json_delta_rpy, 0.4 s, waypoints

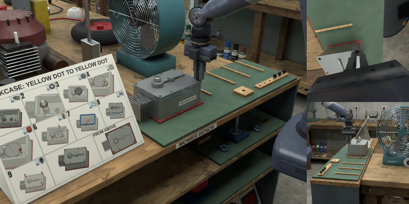R 506 1 126, -1 -1 -100, -99 11 1, 12. Base. Camera -48 1046 653, 52 -71 -48, -81 -59 0

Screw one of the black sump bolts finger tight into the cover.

{"arm": {"position": {"x": -0.2, "y": -0.2, "z": 0.4}, "rotation": {"roll": -0.1, "pitch": -0.5, "yaw": -36.9}, "grip": 0.08}, "base": {"forward": 0.0, "left": 0.1, "turn_left": 0.0}}
